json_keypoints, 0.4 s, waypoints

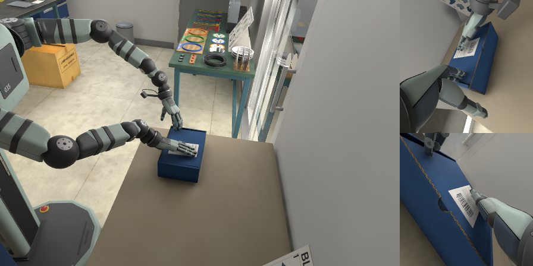R 649 -32 871, 22 -4 -97, 97 -2 22, 25, tips 47 87 62, 22 121 81, 3 129 86, -14 122 82. L 631 144 909, -5 -7 -100, -64 76 -2, 81, tips 12 10 103, 18 -88 104, 3 -90 105, -11 -90 102. Base. Camera 607 -808 1628, 13 77 -62, 99 -10 9
{"right": {"points": [622.0, -27.3, 987.9, 626.8, -31.5, 866.0, 670.7, -32.3, 876.1], "thumb": [46.7, 87.3, 62.5], "index": [22.4, 121.0, 80.9], "middle": [3.4, 128.9, 85.9], "ring": [-14.4, 122.0, 81.9]}, "left": {"points": [636.6, 152.2, 1028.4, 598.2, 182.7, 907.9, 663.0, 105.8, 909.8], "thumb": [12.5, 10.3, 103.2], "index": [18.0, -88.5, 104.5], "middle": [3.0, -90.0, 105.0], "ring": [-10.7, -90.3, 102.0]}, "base": [0.0, 0.0, 0.000]}

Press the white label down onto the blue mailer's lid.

{"right": {"points": [614.6, -27.5, 984.9, 617.3, -28.3, 862.8, 662.2, -29.4, 872.4], "thumb": [47.0, 87.7, 62.7], "index": [22.4, 120.4, 80.6], "middle": [3.7, 129.8, 82.4], "ring": [-14.4, 121.9, 82.0]}, "left": {"points": [637.3, 152.2, 1024.7, 597.6, 183.5, 904.8, 662.3, 106.8, 905.4], "thumb": [12.6, 9.6, 103.7], "index": [18.1, -88.7, 104.0], "middle": [2.9, -86.1, 106.5], "ring": [-11.0, -90.3, 102.1]}, "base": [0.1, -0.1, 0.000]}
